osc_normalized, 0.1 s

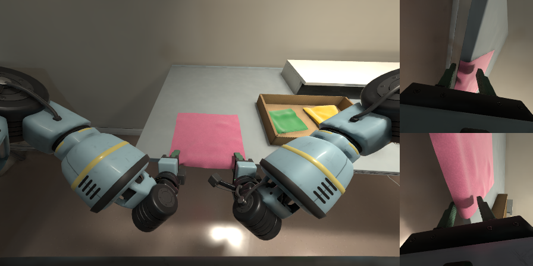R 459 -126 -2, 85 -6 -53, 53 -4 85, 48. L 471 80 -3, 85 -6 -53, 53 -3 85, 48. Base. Head 0 49. Camera 216 0 431, 66 0 -75, 0 -100 0

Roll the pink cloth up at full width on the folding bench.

[-0.010, 0.000, 0.008, 0.000, 0.000, 0.000, 0.12, -0.011, 0.001, 0.010, 0.000, 0.000, 0.000, 0.13, 0.000, 0.000, 0.000, 0.000, 0.000]
